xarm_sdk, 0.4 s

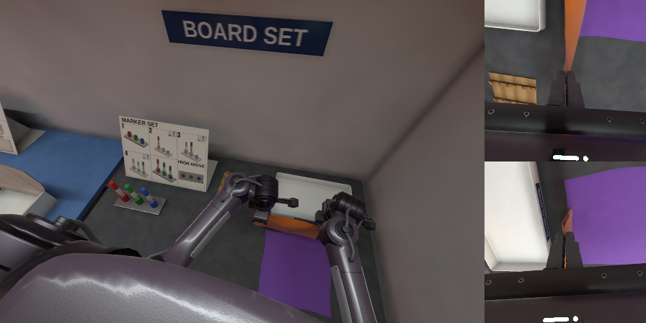R 465 -132 960, 13 2 -99, -98 -14 -13, 2. L 436 76 962, 13 3 -99, -98 -14 -13, 2. Base. Camera 126 25 1650, 58 23 -78, 37 -93 0
right.set_servo_cartesian([465.4, -132.3, 960.3, -172.3, 0.3, -81.9])
right.set_gripper_position(18)
left.set_servo_cartesian([436.1, 76.2, 961.9, -172.6, 0.7, -81.9])
left.set_gripper_position(18)
base.move(0.0, 0.0, 0.0)

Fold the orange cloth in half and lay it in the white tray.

right.set_servo_cartesian([465.4, -132.0, 960.2, -172.3, 0.3, -82.0])
right.set_gripper_position(0)
left.set_servo_cartesian([436.0, 76.5, 962.2, -172.5, 0.4, -81.8])
left.set_gripper_position(0)
base.move(10.4, -49.2, -2.7)
